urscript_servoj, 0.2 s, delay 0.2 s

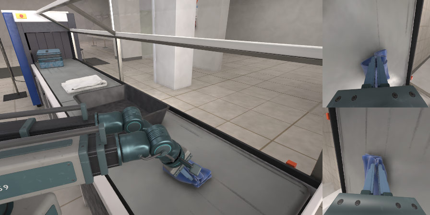R joints 64 13 10 12 -57 -112, 333 -646 59, 40 -40 -83, -58 58 -56, 9. L joints -65 141 144 -13 -57 -66, 432 -550 60, 40 -41 -82, 58 -58 57, 4. Torso joints 518. Camera -139 -611 529, 90 13 -42, 13 -99 -1
servoj([1.1096, 0.013, 0.010, 0.2096, -1.0034, -1.9551]) # right
rq_move(226) # right
servoj([-1.1385, 0.141, 0.144, -0.2262, -1.0026, -1.1518]) # left
rq_move(242) # left
set_torso([0.518])

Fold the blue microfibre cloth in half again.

servoj([1.1083, 0.017, 0.015, 0.3719, -0.7291, -2.0611]) # right
rq_move(232) # right
servoj([-1.1376, 0.145, 0.149, -0.4042, -0.7373, -1.0411]) # left
